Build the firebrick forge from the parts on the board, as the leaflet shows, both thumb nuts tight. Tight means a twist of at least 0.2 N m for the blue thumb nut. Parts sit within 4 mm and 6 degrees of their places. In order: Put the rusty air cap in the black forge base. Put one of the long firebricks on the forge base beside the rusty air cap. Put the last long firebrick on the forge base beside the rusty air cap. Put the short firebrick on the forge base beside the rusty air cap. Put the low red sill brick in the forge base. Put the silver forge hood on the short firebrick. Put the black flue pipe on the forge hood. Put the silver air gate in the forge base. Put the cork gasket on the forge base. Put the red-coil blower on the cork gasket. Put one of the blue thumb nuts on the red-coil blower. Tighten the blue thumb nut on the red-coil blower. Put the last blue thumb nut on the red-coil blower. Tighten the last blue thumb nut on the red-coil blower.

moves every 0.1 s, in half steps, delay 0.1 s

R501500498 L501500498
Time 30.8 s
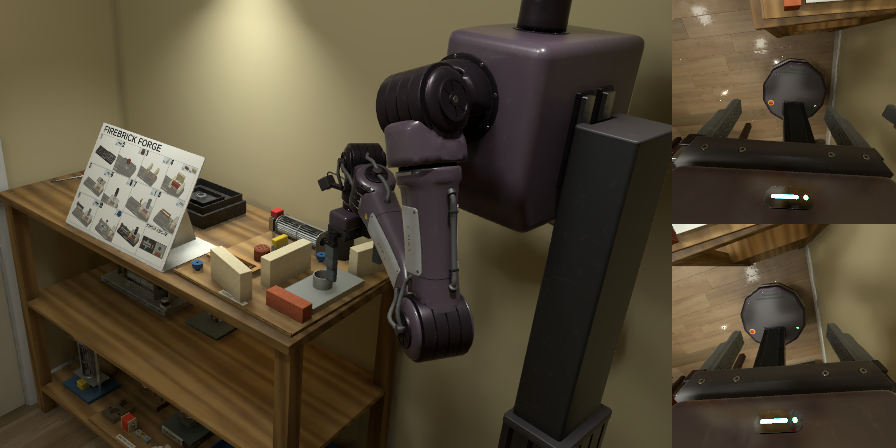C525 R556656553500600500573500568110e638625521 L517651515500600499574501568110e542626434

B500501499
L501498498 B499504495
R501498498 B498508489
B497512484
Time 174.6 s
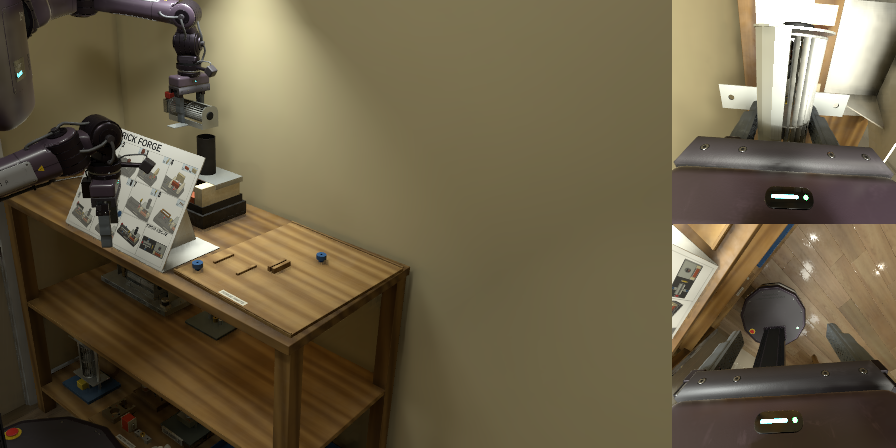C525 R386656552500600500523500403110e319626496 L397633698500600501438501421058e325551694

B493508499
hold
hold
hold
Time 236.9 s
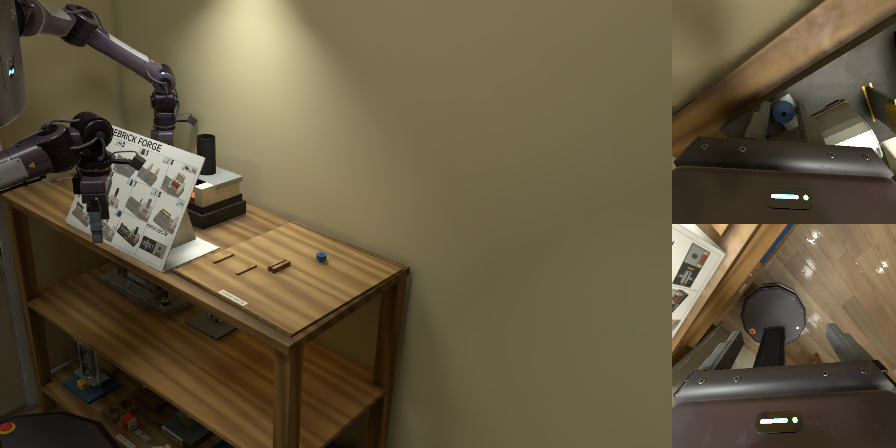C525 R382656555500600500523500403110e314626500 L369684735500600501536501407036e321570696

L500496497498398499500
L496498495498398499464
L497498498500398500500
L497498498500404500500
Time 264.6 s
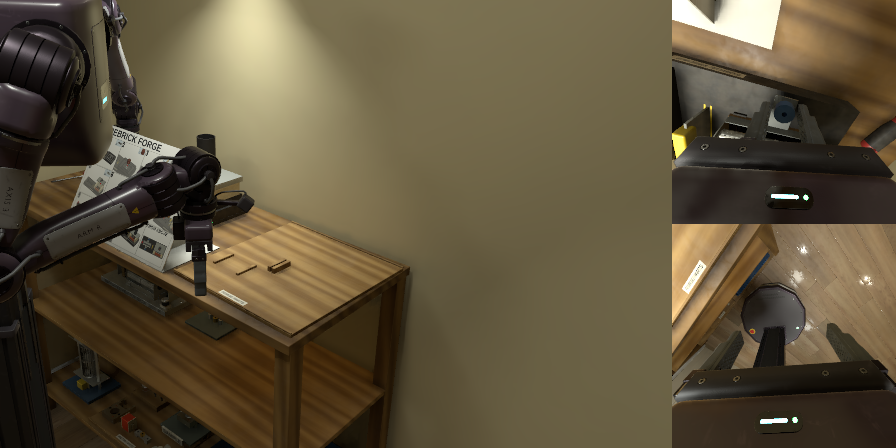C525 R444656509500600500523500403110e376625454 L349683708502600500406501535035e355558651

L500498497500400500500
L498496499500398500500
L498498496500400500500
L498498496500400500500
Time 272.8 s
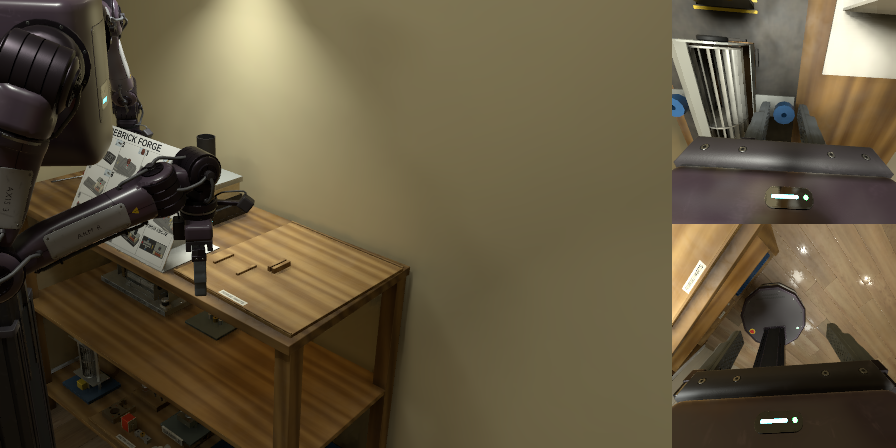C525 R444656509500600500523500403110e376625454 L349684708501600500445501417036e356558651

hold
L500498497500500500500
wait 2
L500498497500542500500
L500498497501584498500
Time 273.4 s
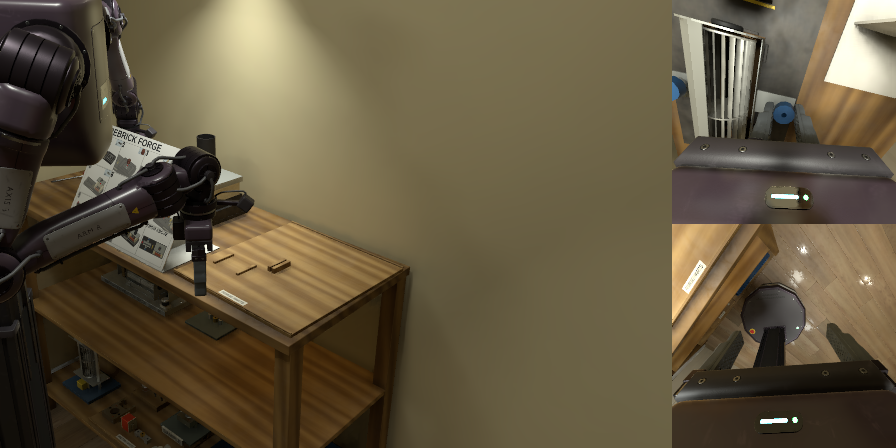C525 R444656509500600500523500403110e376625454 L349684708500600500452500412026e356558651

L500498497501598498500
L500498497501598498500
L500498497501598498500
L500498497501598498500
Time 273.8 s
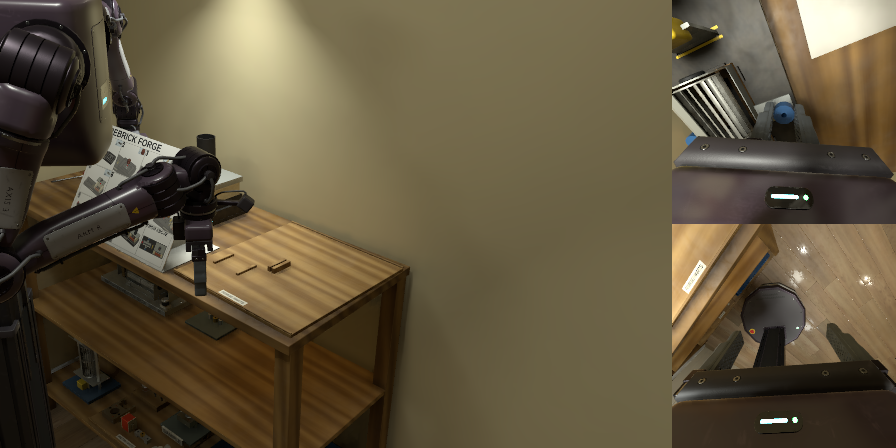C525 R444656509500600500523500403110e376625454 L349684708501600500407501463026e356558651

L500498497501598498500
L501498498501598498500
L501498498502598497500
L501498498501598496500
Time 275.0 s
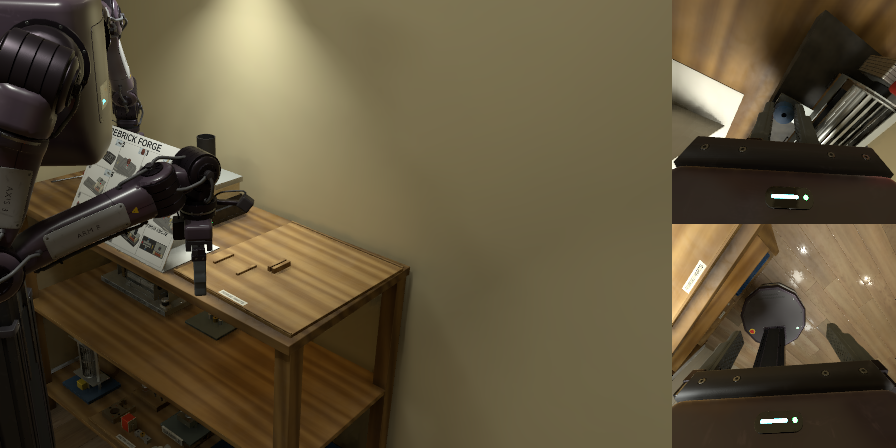C525 R444656510500600500523500403110e376625454 L348684707501600499530501595026e356558651

L501498496500598497510
L501498496500592497500
L501498496501556498500
hold
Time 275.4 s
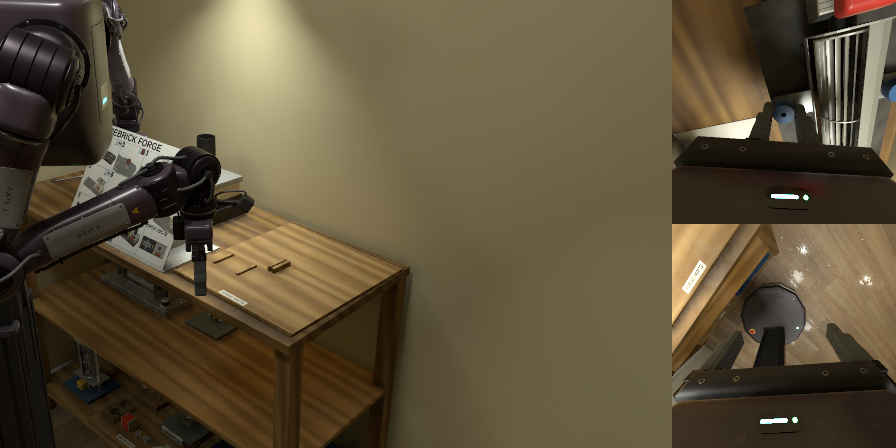C525 R444656509500600500523500403110e376625454 L348684708501600498586500551035e356559651

L497496498500502500500
hold
hold
hold
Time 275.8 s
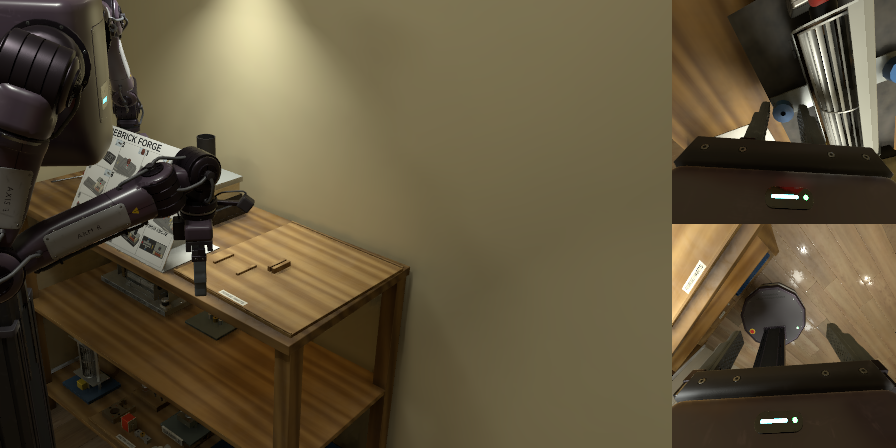C525 R444656509500600500523500403110e376625454 L348684707501600499590500543036e356558651

hold
L500498497500460500500
L500498497500418500500
L500498497500404500500
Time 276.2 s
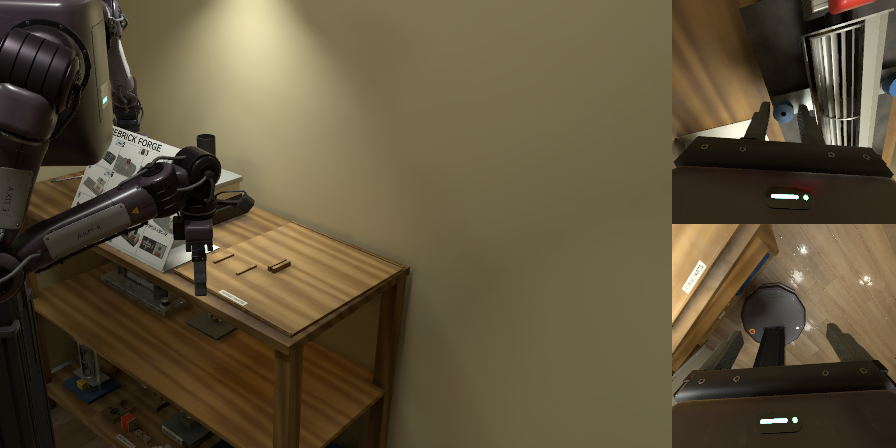C525 R444656509500600500523500403110e376625454 L348684707501600499579500562036e356558651

L497498498500404500500
L497498498500404500500
L498498496499402502500
L498498496499402502500
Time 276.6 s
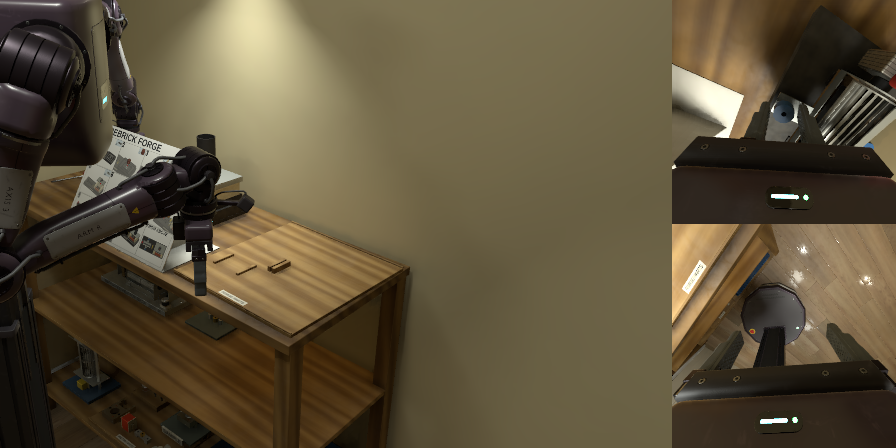C525 R444656509500600500523500403110e376625454 L348684707501600499516501599036e356558651

L500496497500404500500
L500496497500404500500
L500498497500404500500
L500498497500404500500
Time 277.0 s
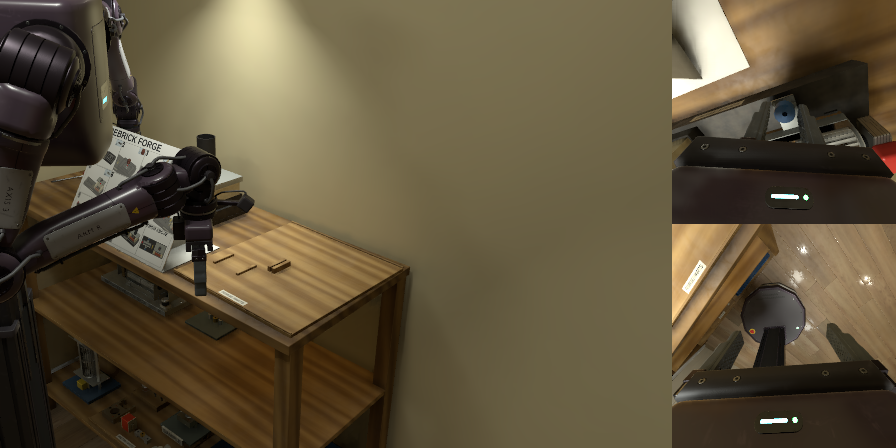C525 R444656509500600500523500403110e376625454 L349684707501600499445501584036e356558651

L497498498500404500500
L497498498500404500500
L498498496500402500500
L498498496499402502500
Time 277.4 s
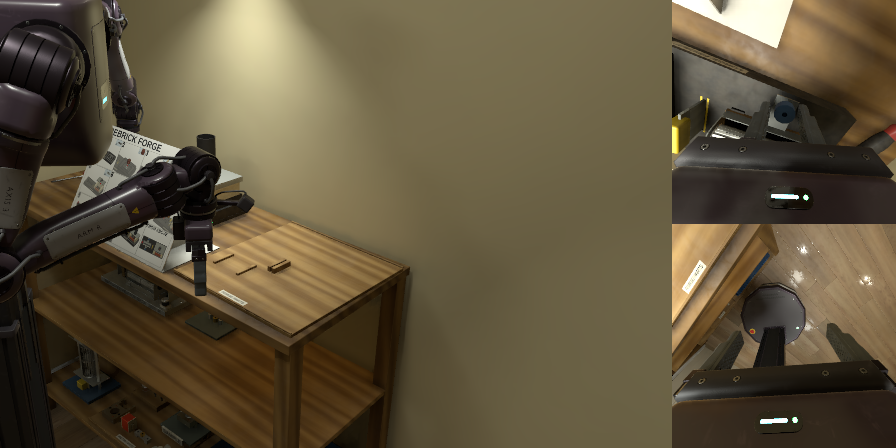C525 R444656509500600500523500403110e376625454 L349684708502600500403502525036e356558651

L497496498499404502464
L500496497500404500500
L500498497500410500500
L498498499500444500500
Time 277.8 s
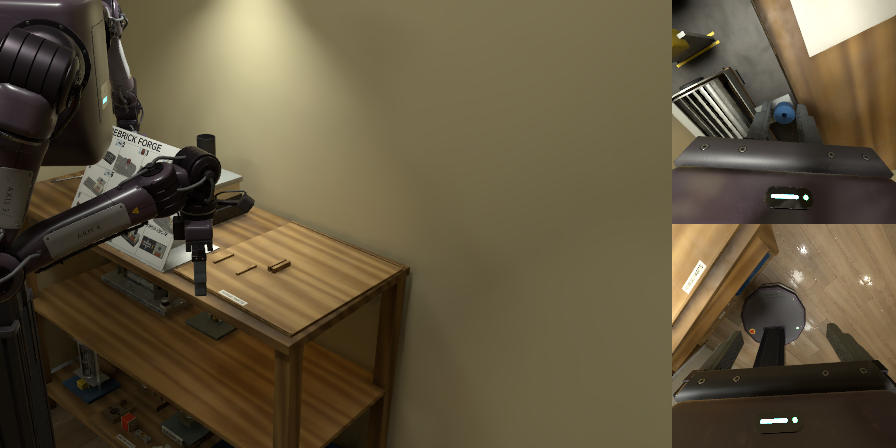C525 R444656509500600500523500403110e376625454 L349684708501600500412501453027e356558651

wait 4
L498498499500500500500
hold
hold
L498498499500546500500
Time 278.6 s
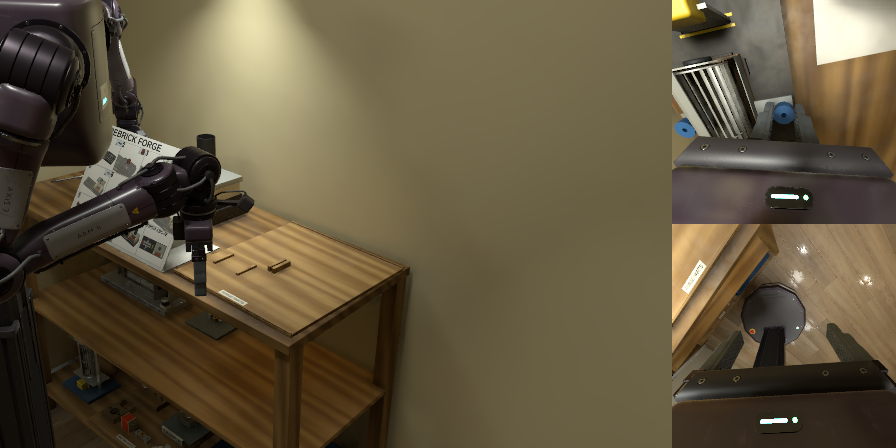C525 R444656509500600500523500403110e376626454 L349684708501600500420501439026e356559651

L498498499501592498500
L498498499501608498500
L498498499501608498500
L500498500501608498500
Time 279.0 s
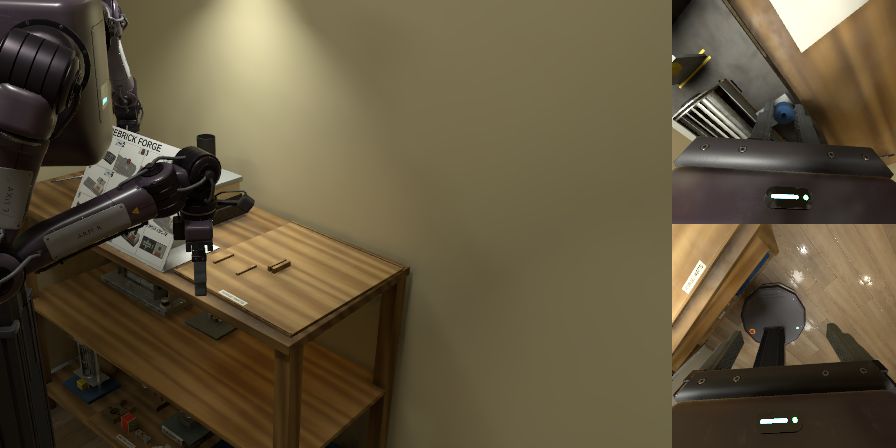C525 R444656509500600500523500403110e376626454 L349684708501600500402501480026e356559651

L501498498501608498500
L501498498502608497500
L501498498502608497500
L501498498500608497500
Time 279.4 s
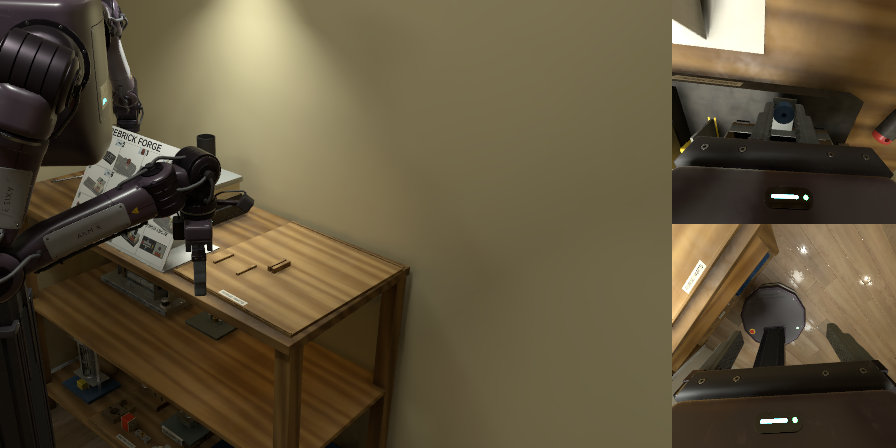C525 R444656509500600500523500403110e376625454 L349684707501600500425501566026e356558651

L501498498500610497500
L502498497501608498500
L502498497501608498500
L502498497501608498500
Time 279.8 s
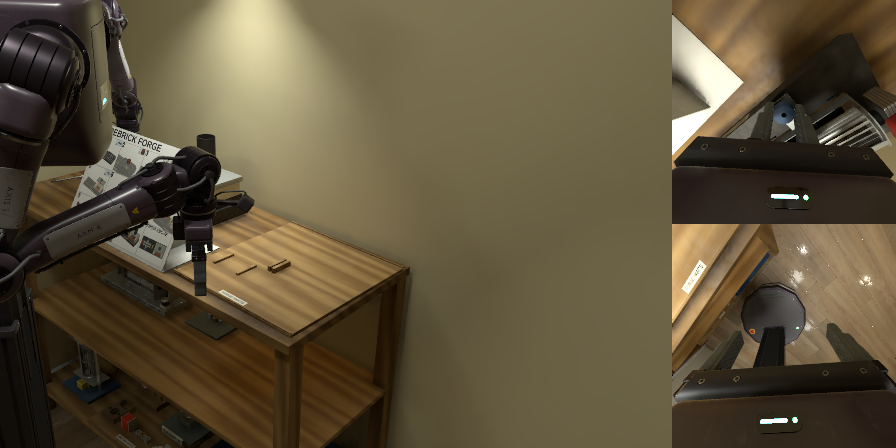C525 R444656509500600500523500403110e376626454 L348684707501600499498501600026e356558651

L502498497501608498515
L501498496500608497510
L501498496500600497500
L501498496501562498500
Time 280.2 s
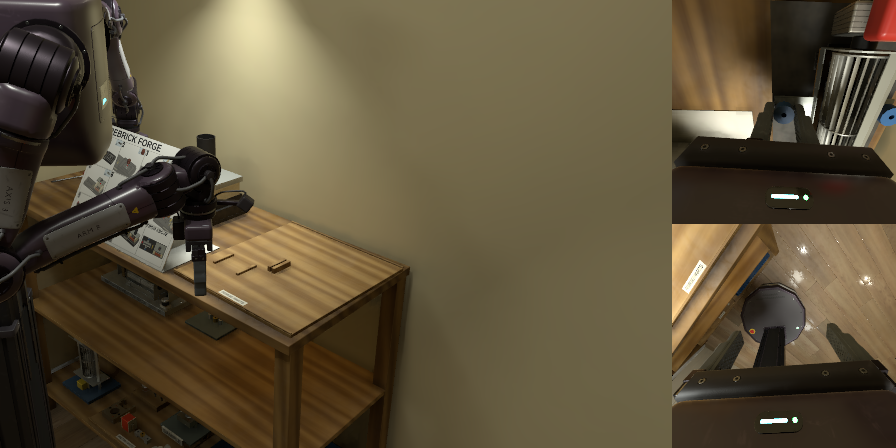C525 R444656510500600500523500403110e376625454 L348684708500600498573501569026e356559651

hold
L498498496500504500500
hold
hold
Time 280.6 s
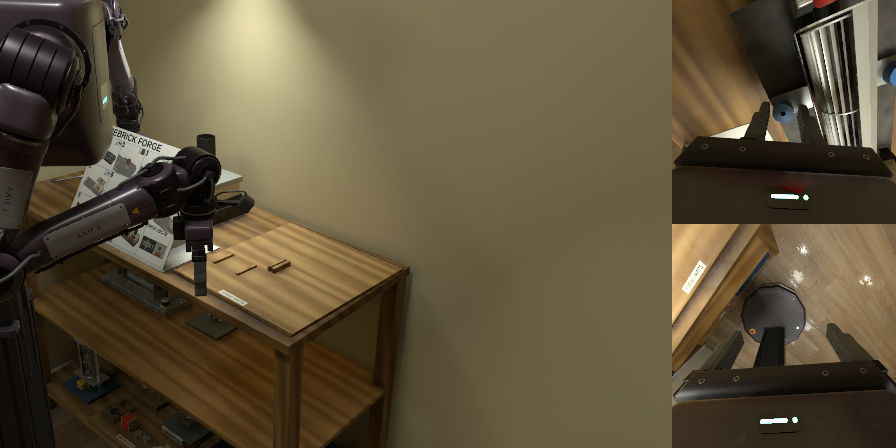C525 R444656509500600500523500403110e376625454 L348684707500600499589500546036e356558651

hold
L500498497500456500500
L498498496500414500500
L497496498500402500500
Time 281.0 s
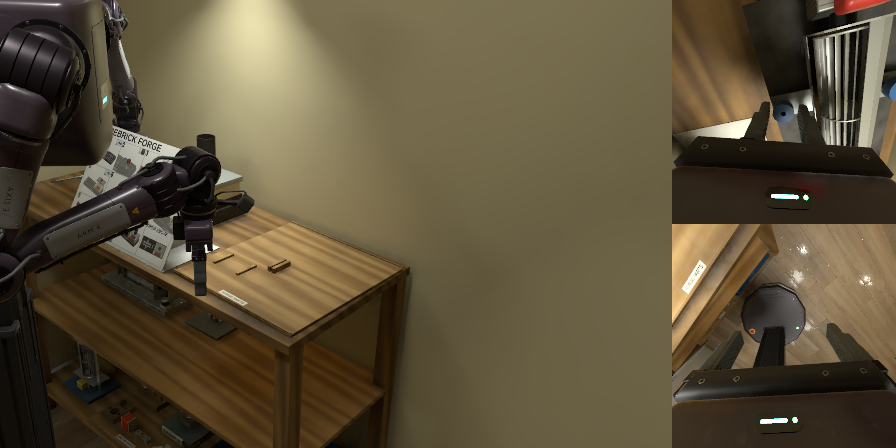C525 R444656509500600500523500403110e376625454 L348684707501600498582500557036e356559651

L497496498500402500500
L498498499500402500500
L500498497499402502500
L500498497499402502500
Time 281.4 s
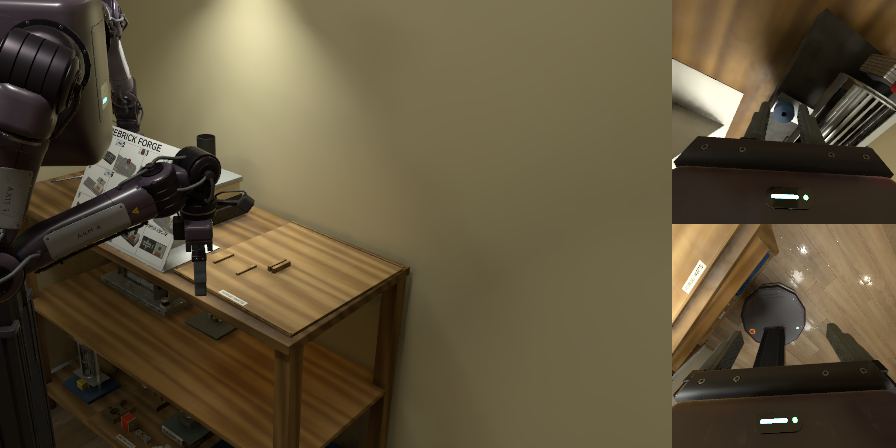C525 R444656509500600500523500403110e376625454 L349684707501600499511501599036e356559651

L498498496500400500500
L498498496500400500500
L498496496500402500500
L500496497500402500500
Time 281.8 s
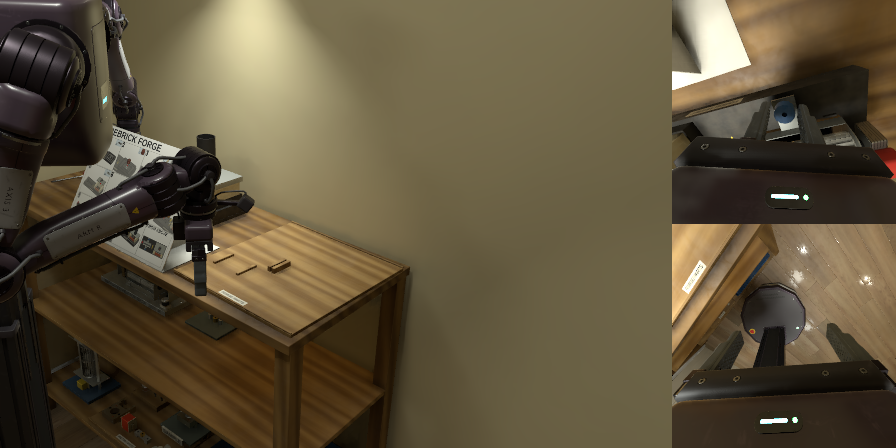C525 R444656509500600500523500403110e376625454 L349684707501600499440502580036e356559651

L497498498500402500500
L498498499500400500500
L498498496500400500464
L500498497500402500500
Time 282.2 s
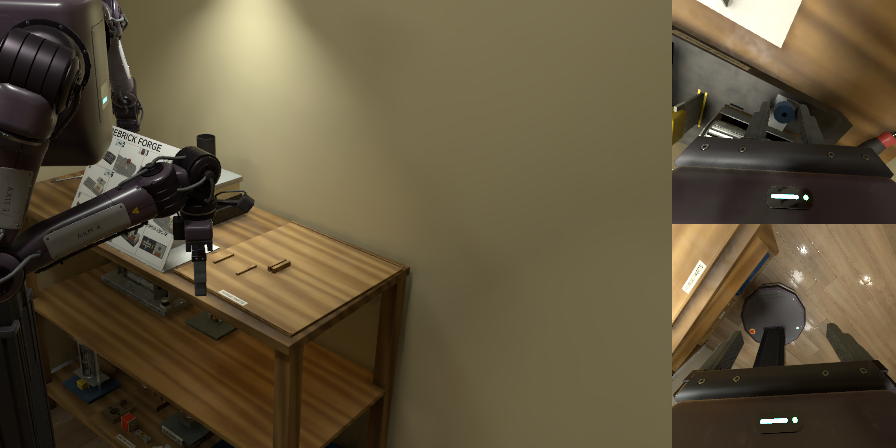C525 R444656509500600500523500403110e376625454 L349684708502600500401502516036e356559651

L498498496499408502500
L498496496500444500500
L500496497500482500500
hold
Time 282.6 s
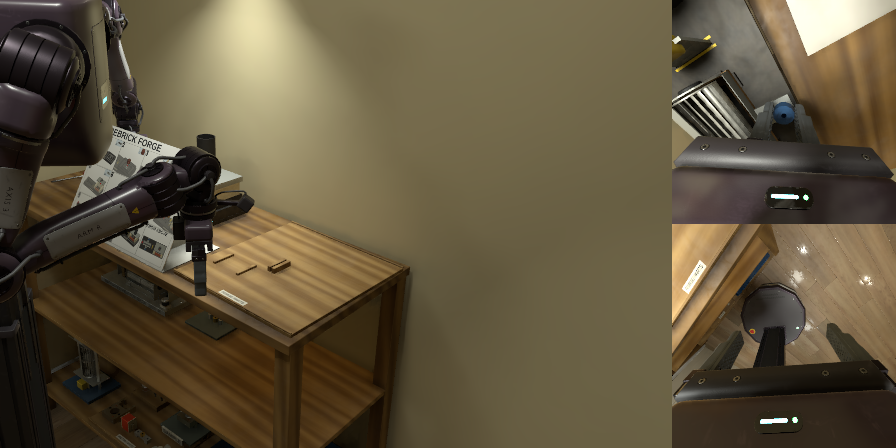C525 R444656510500600500523500403110e376625454 L349684708501600500407501464026e356558651

hold
hold
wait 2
L498496499501542498500
L498498499501584498500
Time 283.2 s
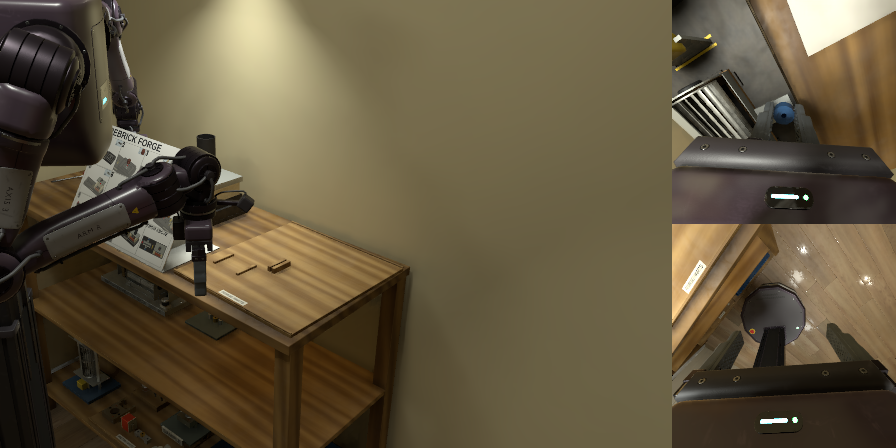C525 R444656509500600500523500403110e376625454 L349684708501600500405501468026e356558651

L498498499501596498500
L500498497501596498500
L501498498501598498500
L501498498501598498500
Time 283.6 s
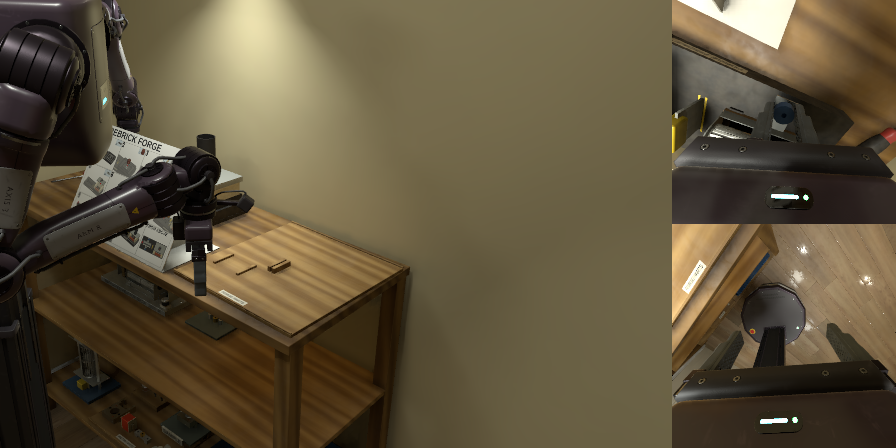C525 R444656509500600500523500403110e376625454 L349684707501600500408501539026e356559651

L501498498500598497500
L501498498500598497500
L501498498500598497500
L502498497500598497500
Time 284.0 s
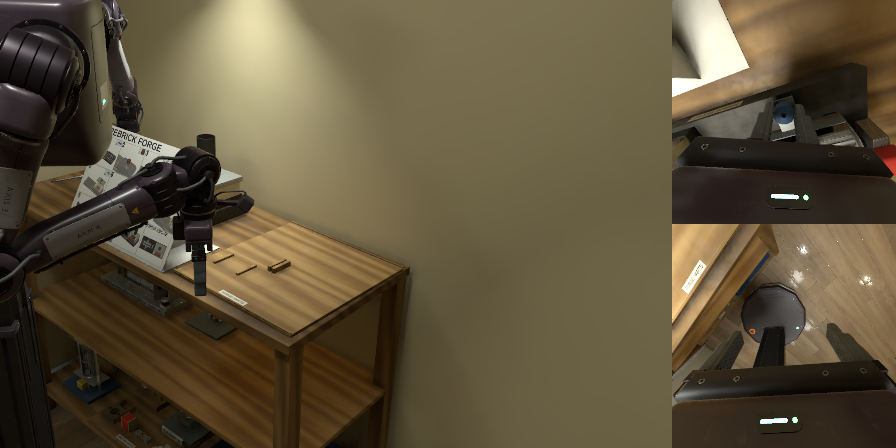C525 R444656509500600500523500403110e376625454 L348684707501600499460501592026e356559651

L502498497500598497500
L502498497500598497500
L502498497500598497500
L501498496501598498514
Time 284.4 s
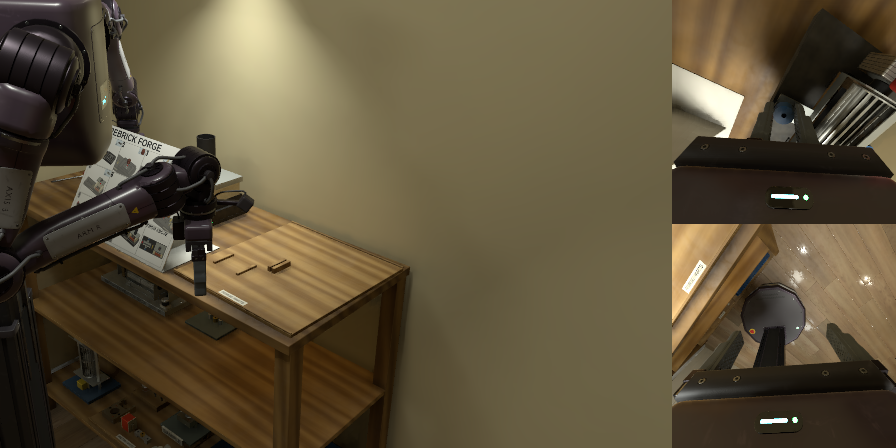C525 R444656509500600500523500403110e376625454 L348684707500600499533501594026e356559651

L501498496501598498510
L501498496500592497500
L499498494500558497500
hold
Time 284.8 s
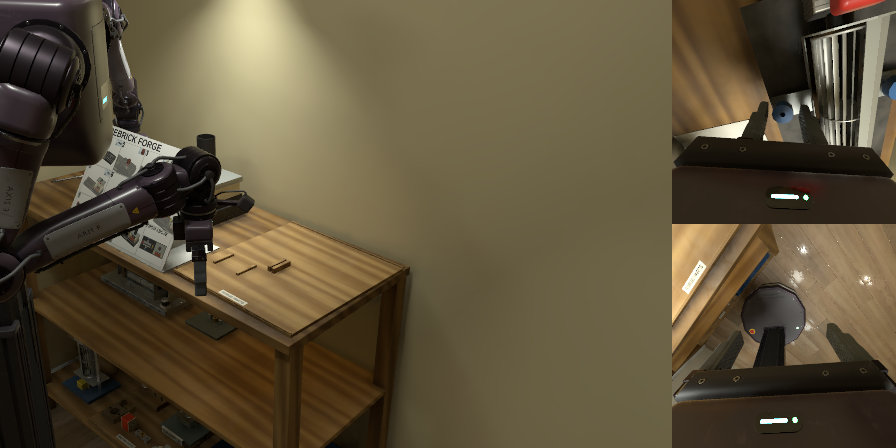C525 R444656509500600500523500403110e376625454 L348684708501600498586500551039e356559651

hold
hold
hold
hold
L500496497500454500500
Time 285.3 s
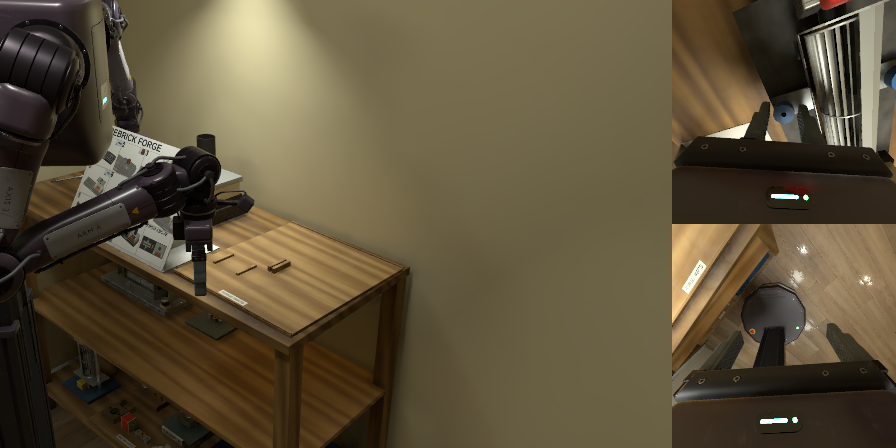C525 R444656509500600500523500403110e376625454 L348684707501600498587500549036e356559651

L500496497499408502500
L498496499499394502500
L498498496500392500500
L498498496500392500500
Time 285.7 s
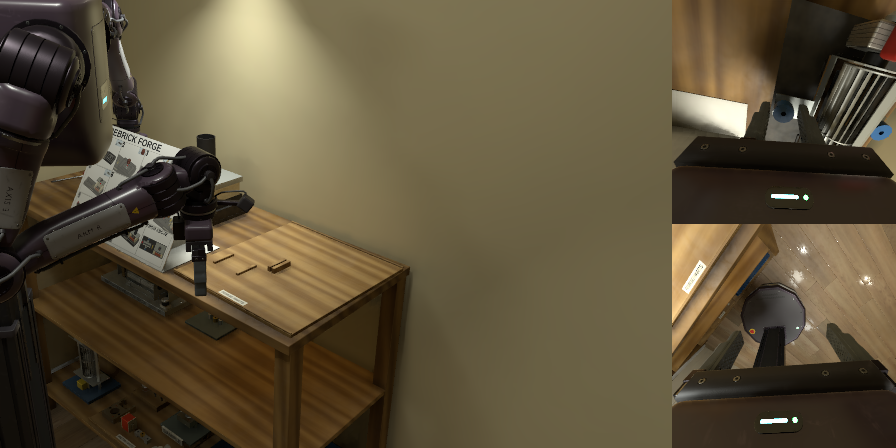C525 R444656509500600500523500403110e376625454 L349684707501600498540501592036e356559651

L497498498499392502500
L498498499499392502500
L500498497500392500500
L500498497500392500500
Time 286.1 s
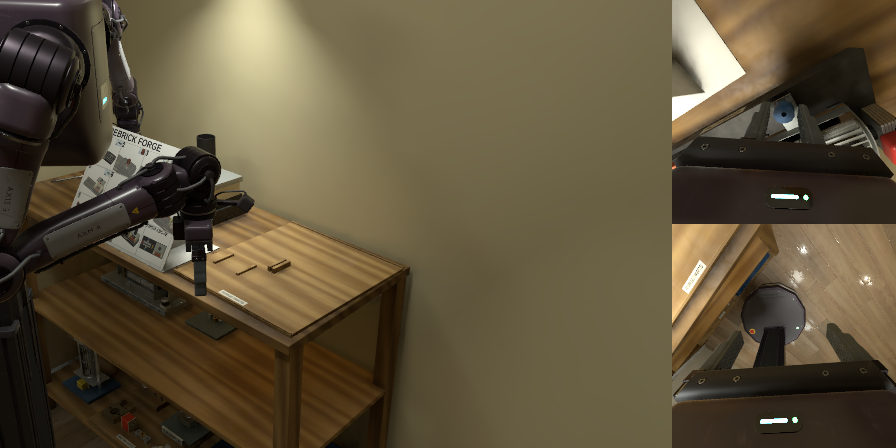C525 R444656509500600500523500403110e376625454 L349684707502600499459502591036e356559651

L498498496500392500500
L498498496500394500500
L497496498499392502464
L497496498499392502500
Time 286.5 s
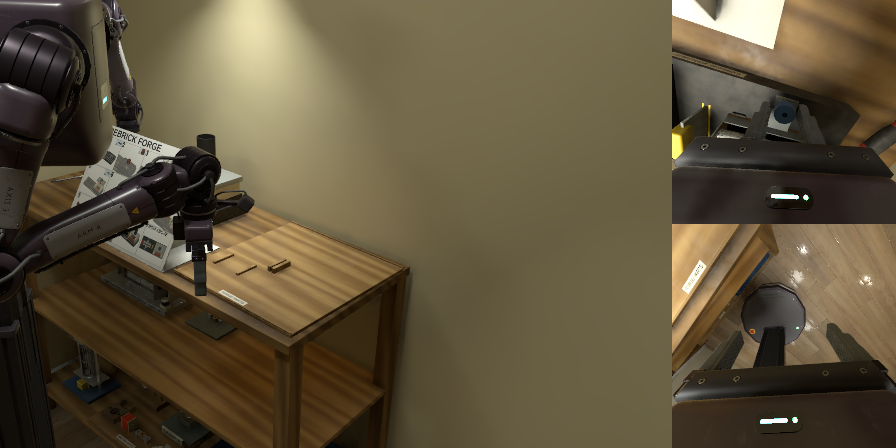C525 R444656509500600500523500403110e376625454 L349684708502600500405502532036e356559651

L500498497500400500500
L500498497500438500500
L498496496500478500500
hold
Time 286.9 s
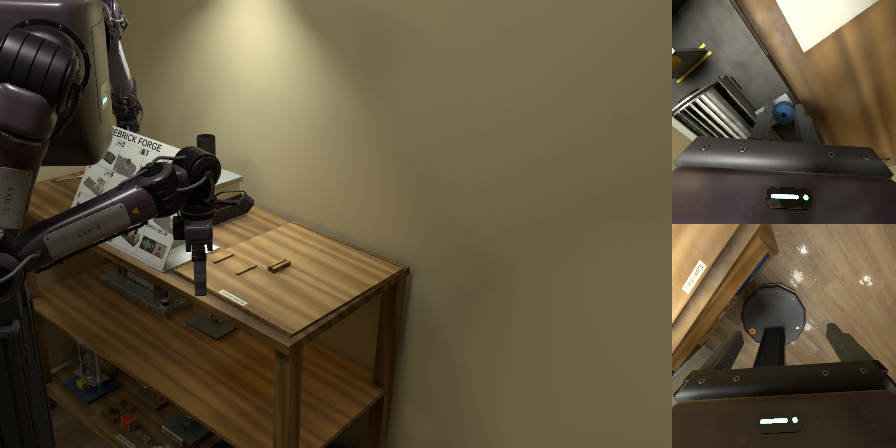C525 R444656509500600500523500403110e376625454 L349684708501600500403501474026e356559651

hold
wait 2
L500496497500546500500
L500496497500592500500
L500496497501608498500
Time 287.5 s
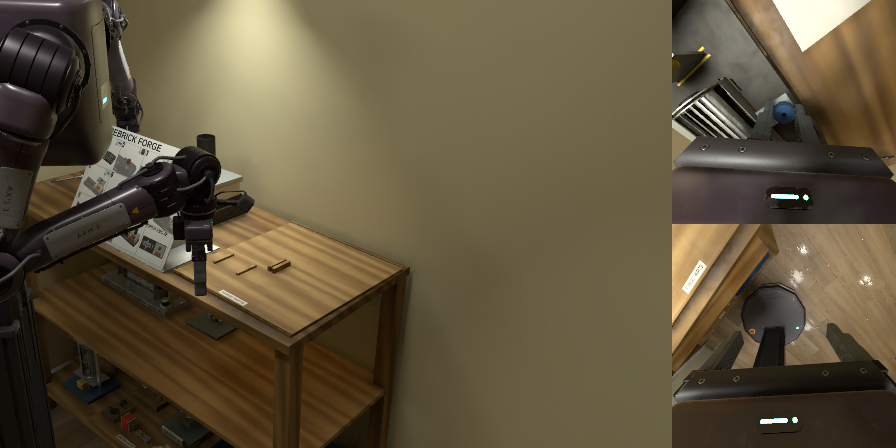C525 R444656509500600500523500403110e376625454 L349684708501600500401501487026e356559651

L500496497501608498500
L501496496501608498500
L501496496501610498500
L500496497501608498500
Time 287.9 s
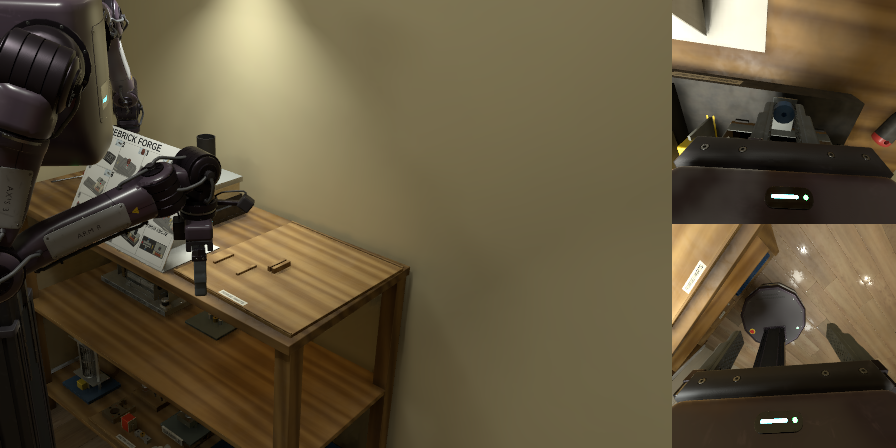C525 R444656510500600500523500403110e376625454 L349684708501600499417501556026e356559651

L500496497501608498500
L500496497501608498500
L500496497501608498500
L500496497501608498500
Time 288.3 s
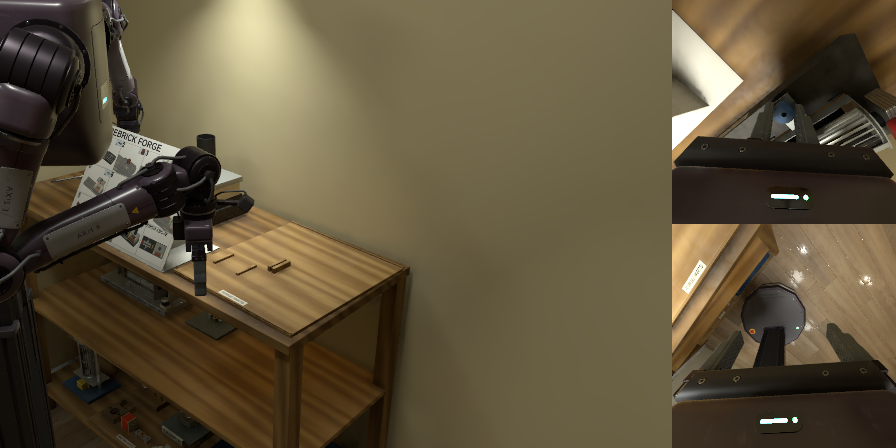C525 R444656509500600500523500403110e376625454 L348684707501600499496501600026e356559651

L500496497501608498515
L500496497501610498510
L500496497501602498500
L500496497500562497500
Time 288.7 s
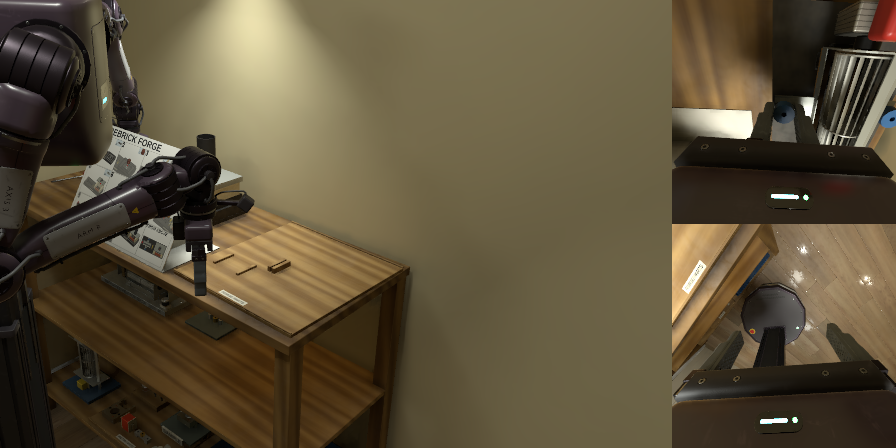C525 R444656510500600500523500403110e376625454 L348684707500600499571501570026e356559651

L500496497500520497500
hold
hold
hold
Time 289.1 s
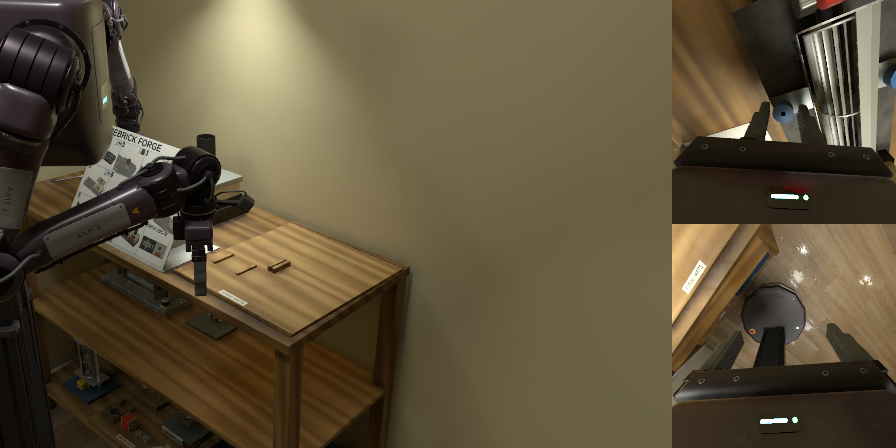C525 R444656509500600500523500403110e376625454 L348684707501600498588500548036e356559651

hold
L498498496500458500500
L498498496500416500500
L498496496499402502500
L500496497499400502500
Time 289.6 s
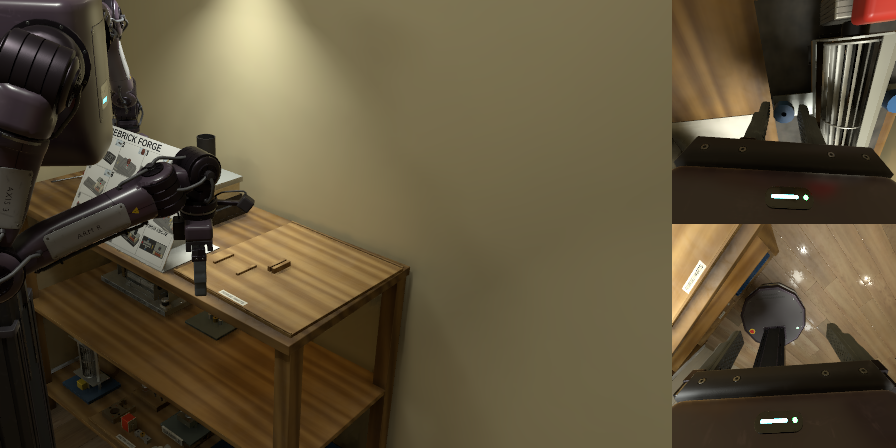C525 R444656509500600500523500403110e376625454 L348684707501600499568500573036e356559651

L500498497500400500500
L500498497500400500500
L498498496500400500500
L500498497500400500500
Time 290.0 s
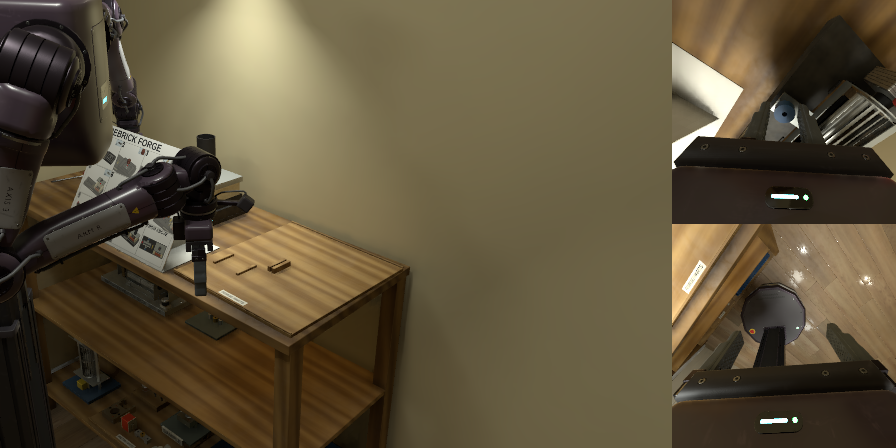C525 R444656509500600500523500403110e376625454 L349684707501600499499501600036e356559651

L497498498499400502500
L500496497499400502500
L500498497500400500500
L498498496500400500464
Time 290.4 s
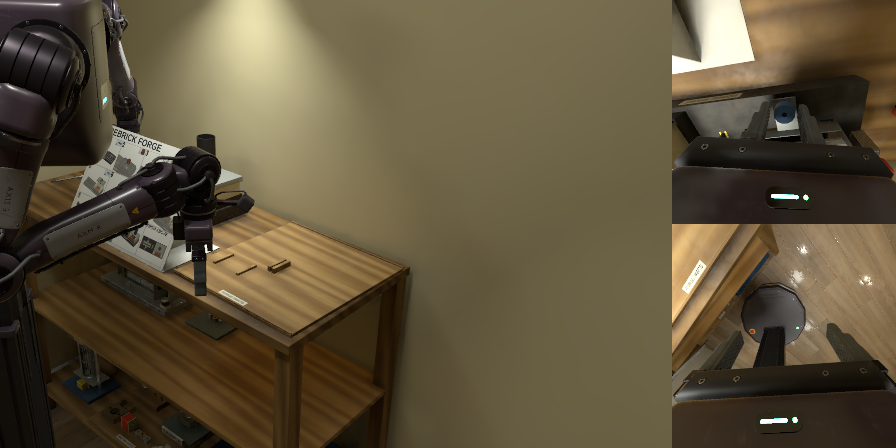C525 R444656509500600500523500403110e376625454 L349684707501600499429502571036e356559651

L498498496500400500500
L497496498500408500500
L497496498500442500500
L500496497500480500500
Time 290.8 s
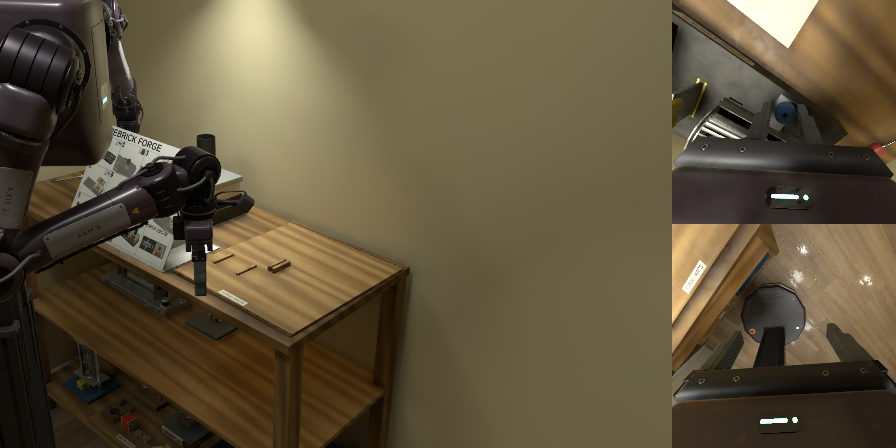C525 R444656509500600500523500403110e376625454 L349684708501600500400501504026e356559651

hold
hold
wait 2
L500498497500542500500
L500498497500584500500
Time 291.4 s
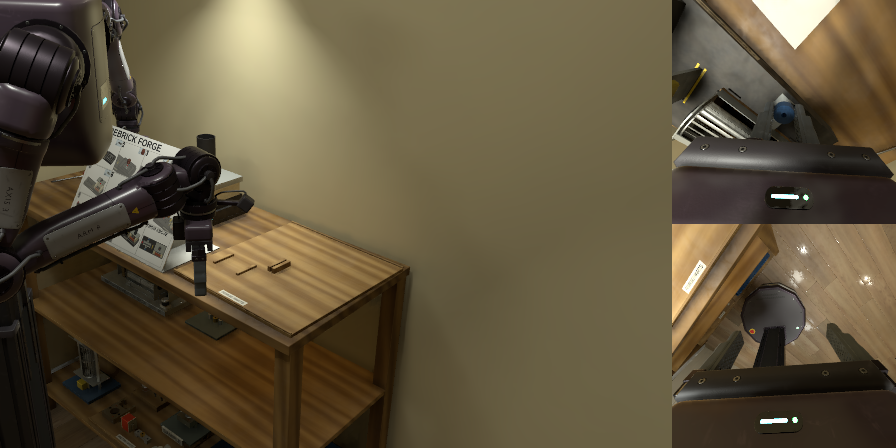C525 R444656509500600500523500403110e376625454 L349684708501600500400501495026e356559651

L500498497501598498500
L500498497501600498500
L500496497501600498500
L500496497501600498500
